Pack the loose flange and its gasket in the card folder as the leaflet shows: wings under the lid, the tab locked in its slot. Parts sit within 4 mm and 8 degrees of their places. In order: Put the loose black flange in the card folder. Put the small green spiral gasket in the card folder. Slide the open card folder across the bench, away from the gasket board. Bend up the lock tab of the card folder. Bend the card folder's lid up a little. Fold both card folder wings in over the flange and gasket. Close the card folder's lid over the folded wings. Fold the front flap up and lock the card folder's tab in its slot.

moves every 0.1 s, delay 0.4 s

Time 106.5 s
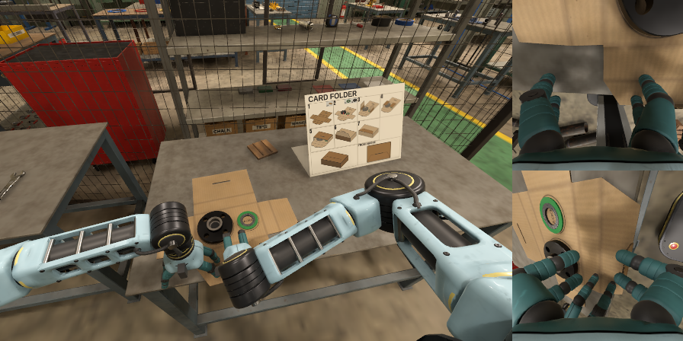C544 R490636307489587549521550416042t519471613i519529613m481531615r481471613e568578308 L460639299497600500598503522112t518564632i519434631m481434631r481559634e395578266

R513495548507456485500 L491494542515502496500
R513496548507456484500 L491494541515502496500
R512497548508456484500 L491494541515502496500
R510498548508456485500e508477498 L491496541516502496500
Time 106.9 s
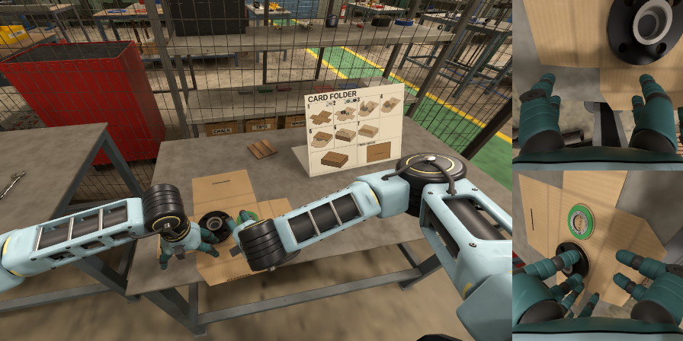C544 R495632319483586548553549431042t519471613i519529613m481529614r481471613e578567309 L458633309499599511597499523112t518566632i519434631m481434631r481564632e394575267

R508498547508456485500 L490497541516502496500
R505498547508456485500 L491498541516502495500
R502498550507460486500 L490498545515501496500
R497497563507470489500 L487498558512501497500
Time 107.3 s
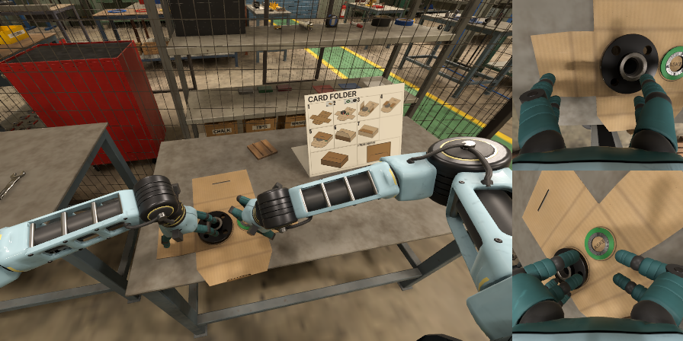C544 R499631334476586545586540468041t519471613i519528613m481529613r481471613e585559308 L455631323504597525597491521112t519566632i519434631m481434631r481566631e392575266

R492496576506481494500 L484498573510501498500
R484497585505490497500 L483499585508501500500
R479501585505495500500 L484502588506500500500
R478508573505498501500 L487508577505500501500
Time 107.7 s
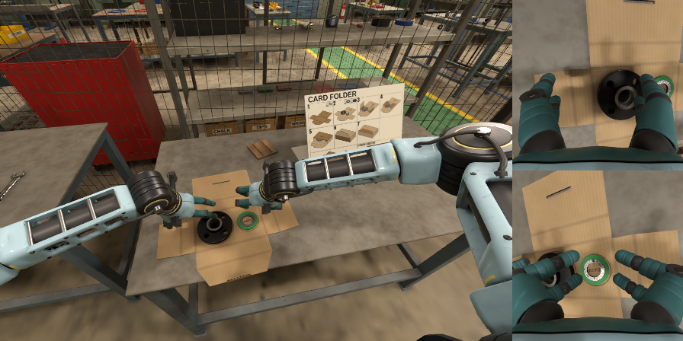C544 R501631349471588539596526514041t519471613i519528613m481529613r481471613e585553308 L453631336509591540597484517112t519566632i519434631m481434631r481566631e392575265

R482513555 L490513559
R489512532 L493511535504499501500
L496505517
hold
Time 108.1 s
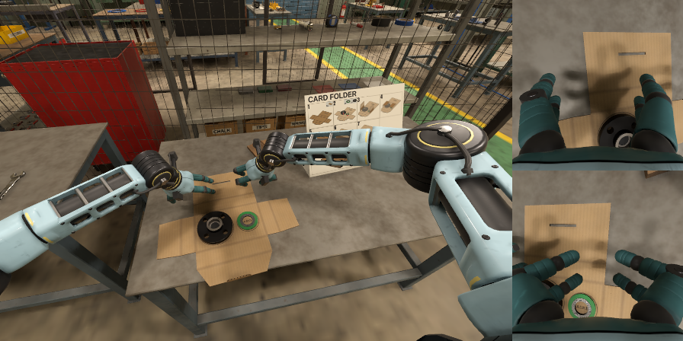C544 R498631374470588537593519531041t519471613i519528613m481529613r481471613e572556311 L448631361510588547597481514112t519566632i519434631m481434631r481566631e401576274

L500500501
L500500500501500500500
hold
R501500499
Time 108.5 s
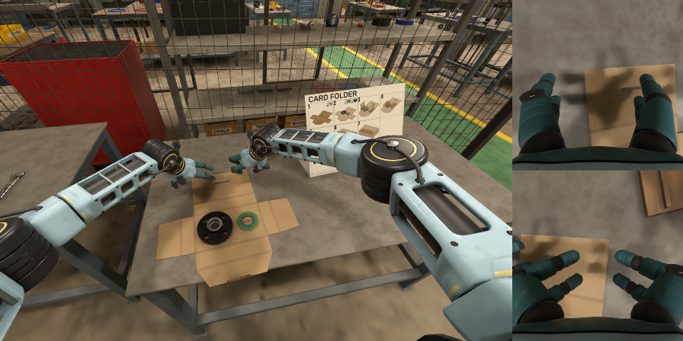C545 R493634388468586540593519533041t519471613i519528613m481529613r481471613e559563312 L445634376509586549597481514112t519566632i519434631m481434631r481566631e411576280

hold
hold
hold
hold
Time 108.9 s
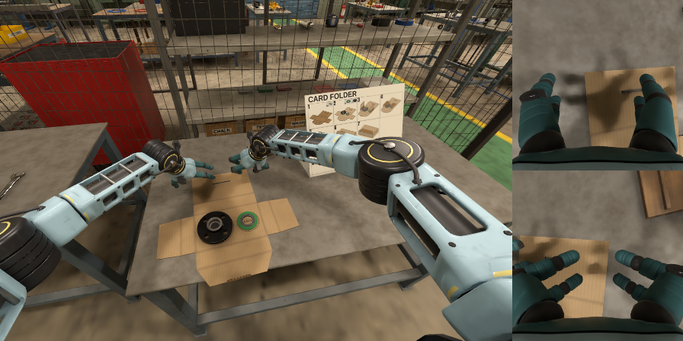C544 R493635388468586540593519533041t519471613i519528613m481529613r481471613e559563312 L445635377509586550597481514112t519566632i519434631m481434631r481566631e412576280

R500499498
hold
R501498497
hold
R501499498
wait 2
Lt500498500i500502500m500503500r500498500
Lt500488500i500512500m500512500r500488500
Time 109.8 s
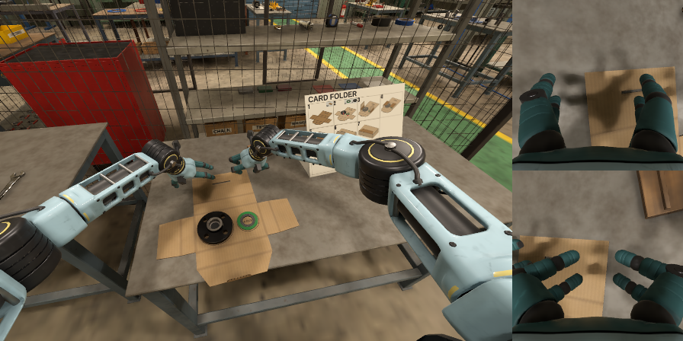C544 R493634388469586540593519532041t519471613i519528613m481529613r481471613e559563312 L445635377509586551597481514112t519566632i519434631m481434631r481566631e412576280

L501499498
Lt500490499i500511499m500511499r500490499
Lt500491499i500510499m500510499r500490499
Lt500490498i500511498m500511498r500490499
Lt500489491i500512491m500512491r500489493
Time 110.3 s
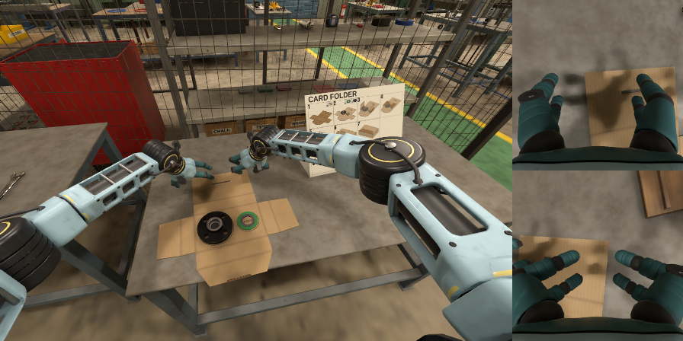C544 R493635388468586540593519532041t519471613i519528613m481529613r481471613e559563312 L445635377509586551597481514101t519558632i519441632m481441632r481559632e412576280

Lt500485485i500515485m500515485r500487487
Lt500486487i500514488m500514488r500485487
Lt500493499i500512498m500512498r500487497
Lt500497496i500505494m500505494r500495494
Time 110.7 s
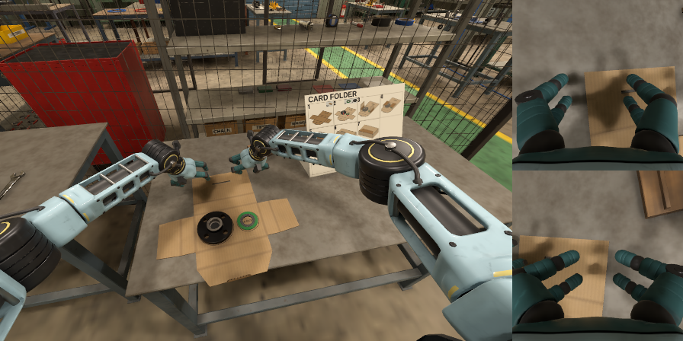C544 R493635388468586540593519532041t519471613i519528613m481529613r481471613e559563312 L445635377509586551597481514075t519545630i519454630m481454630r481547631e412576280

Lt500498495r500497494
hold
Lt500497498i500505497m500505497r500496498
Lt500500499i500500499m500500499r500500499
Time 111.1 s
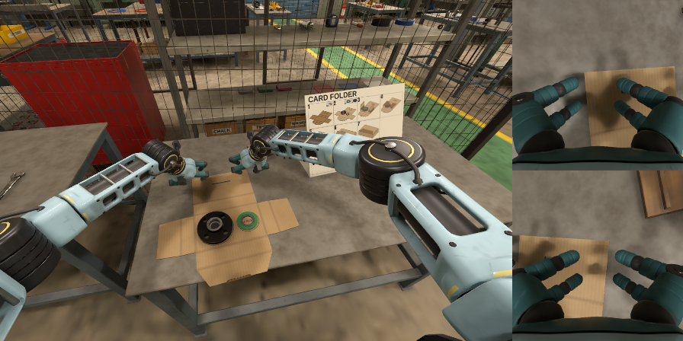C544 R493635388468586540593519532041t519471613i519528613m481529613r481471613e559563312 L445635377509586551597481514045t519531619i519470619m481470619r481531620e411576280

Lr500500499
Lt500501500
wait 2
R499510499 L499511497
R498522499 L498521496
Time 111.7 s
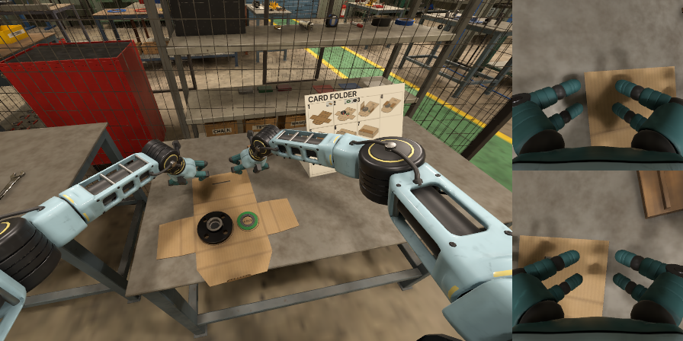C544 R493635388468586540593519532041t519471613i519528613m481529613r481471613e559563312 L445635377509586551597481514041t519529613i519471613m481472613r481528614e412576280

R497529499 L498529496
R496529498 L500528497
R493520497 L505519499
R491511495 L510509500
R485503494 L516502502
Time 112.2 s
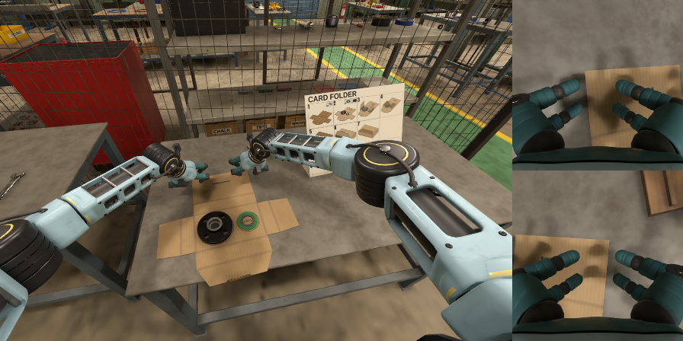C544 R493638388468586540593519533041t519471613i519528613m481529613r481471613e558565312 L445638376509586551597481514041t519529613i519471613m481471613r481528613e412577280

R482502493 L519500503
R484501494 L516500504
L510500502
R491502497
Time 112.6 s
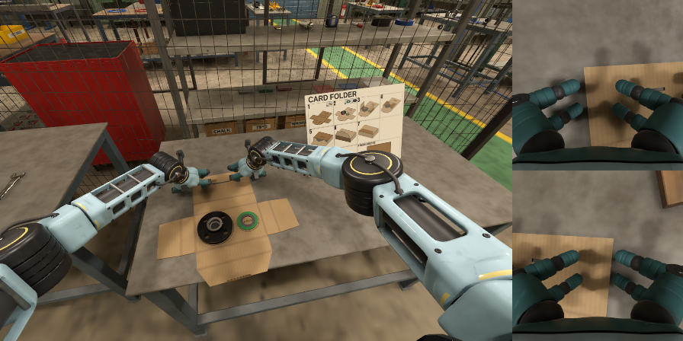C544 R490644388469586540593519533041t519471613i519528613m481528612r481471613e553570311 L446644376509586551597481514041t519529613i519471613m481472612r481528613e414580281

hold
Lm500503498
Rm500497498 Lm500504497
R494504498m500496497 Lm500505496
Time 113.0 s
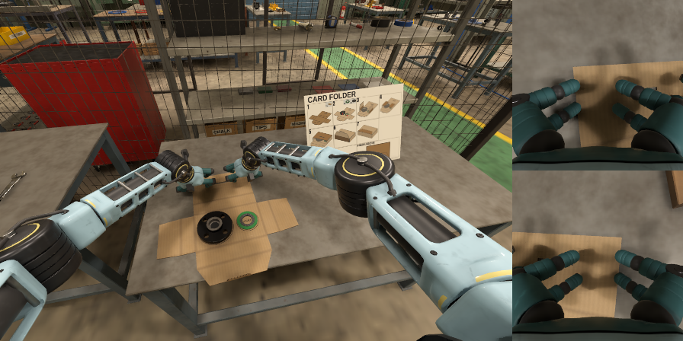C544 R487644388470586541593517533041t519471613i519528613m481531615r481471613e550570312 L449644378508586550597482514041t519529613i519471613m481469615r481528613e417580283

R495503494 L506502498
R497502490m500495497 L507500493m500506495
R497496489502501503500m500495496 L508494492503500499500
R497489489504501504500 L508487491505499499500m500507494
R499479491507505507500m500494495e521479505 L506478493509495497500
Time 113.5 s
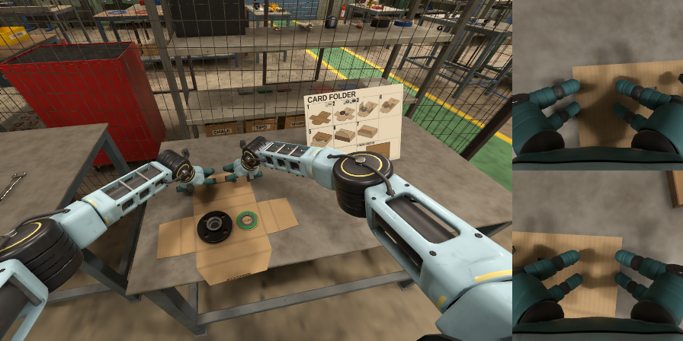C544 R487644388470586541593517533041t519471613i519528613m481531615r481471613e549570312 L450643378508586550597483514041t519529613i519471613m481468615r481528613e418580283

R501470492509510511500 L504469493513491495500m500508493
R504463490510514516500m500493494 L502462491516487490500m500509492
R505460487510515522500m500492493 L501459487519485486500m500509492
R507459482510514527500 L501458482522485481500m500509492
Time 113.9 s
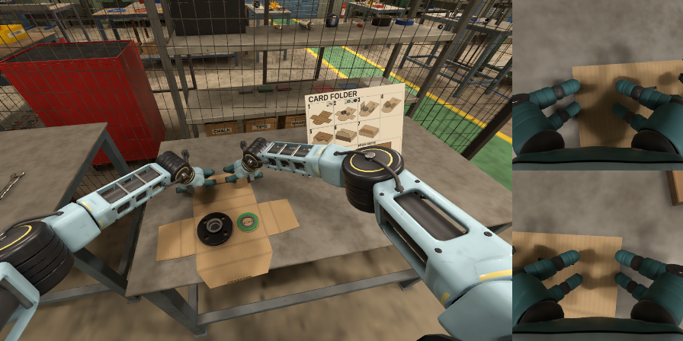C545 R488643385470585542593517533041t519471613i519528613m481532615r481471613e554567311 L450643375508585551598483514041t519529613i519471613m481468615r481528613e414580280

R508459477510511530500 L502459477524488480500m500509492
R507461472511505527500m500493494 L505461473524494483500
R505464469512500522500m500493493 L508464471521500487500m500508492
R504469469510496516500m500492493 L511470471516504491500e479502473
